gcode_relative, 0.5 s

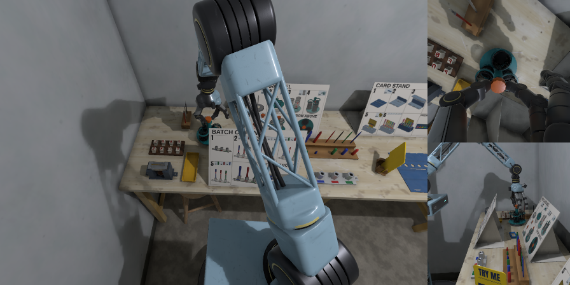R 706 284 163, 1 0 -100, 50 -87 0, 27, tips 0 -27 175, 30 94 176, 0 23 177, -30 95 176. Camera 13 209 897, 59 4 -81, 7 -100 0

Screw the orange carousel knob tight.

G91 G1 X-0.8 Y0.0 Z1.8 A0.0 B0.0 C0.0 S34.4
M100 (thumb) 0.0 -18.8 5.1
M100 (index) 0.0 2.9 -1.4
M100 (middle) 0.0 27.1 8.7
M100 (ring) 0.0 3.1 -1.6
